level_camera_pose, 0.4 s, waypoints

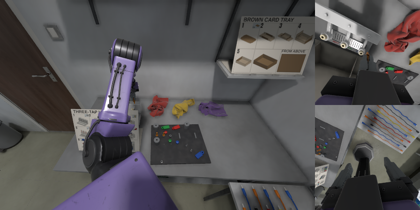R 371 290 -6, 0 100 0, 60 0 -80, 94. L -179 564 630, 0 100 0, 98 0 22, 6. Base. Head 53 45. Camera 782, 0 71 70, 100 0 0
R593572249500600500560500420094 L455641408500600500598500522006 B500500500 E500500

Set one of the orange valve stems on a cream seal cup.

L418644404500600500598500522000
